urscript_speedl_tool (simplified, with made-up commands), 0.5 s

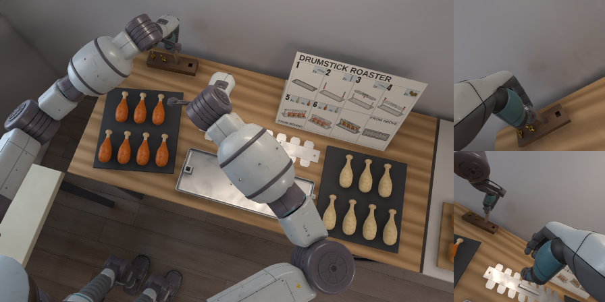R -20 941 428, 1 100 0, 33 0 94, 34, tips 22 31 154, 34 84 155, 9 85 155. L -193 1066 711, 0 100 0, -22 0 -98, 1, tips 21 -42 154, 24 -73 156, 8 -54 93. Base. Camera 1216, 0 96 28, 100 0 0

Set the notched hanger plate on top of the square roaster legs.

right: speedl(in_tool([-0.145, 0.018, 0.185, 0.01, 0.00, -0.06]), a=5)
right: rq_move(187)
right: set_thumb([0.000, -0.002, 0.000])
right: set_index([0.000, 0.003, 0.000])
right: set_middle([0.000, 0.000, 0.001])
left: speedl(in_tool([0.015, 0.044, -0.091, 0.00, 0.00, 0.00]), a=5)
left: rq_move(255)
left: set_thumb([0.003, -0.018, -0.005])
left: set_index([0.003, 0.015, -0.006])
left: set_middle([0.000, 0.001, -0.013])
set_base([0.000, 0.000, 0.000])
